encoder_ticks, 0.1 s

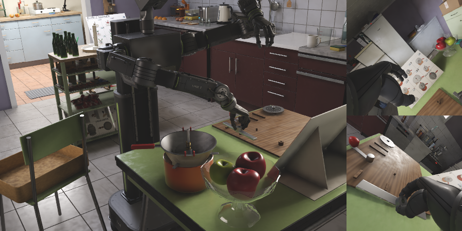R joints 90 3 -110 78 92 -32 3, 501 156 68, 0 1 -100, 30 95 1, 19, tips 13 23 104, 20 54 106, 6 55 105, -8 34 49, -18 34 44. L joints 115 67 -82 113 80 -73 39, 522 259 399, 25 -5 -97, -95 17 -26, 42, tips 12 -12 104, 20 -66 105, 5 -67 105, -8 -34 55, -18 -33 50. Torso joints 651. Camera 1502 -818 671, -78 51 -37, 56 83 -4
3074,2085,791,2940,3099,1682,2086,19,13,23,104,20,54,106,6,55,105,-8,34,49,-18,34,44,3354,2811,1120,3333,2956,1216,2493,42,12,-12,104,20,-66,105,5,-67,105,-8,-34,55,-18,-33,50,651

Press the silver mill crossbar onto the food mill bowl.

3133,2193,801,3029,3102,1656,2123,4,14,32,102,19,49,104,5,51,104,-8,34,49,-18,34,44,3355,2811,1120,3332,2957,1216,2492,42,13,-12,104,20,-66,105,5,-66,105,-8,-34,54,-18,-33,50,651
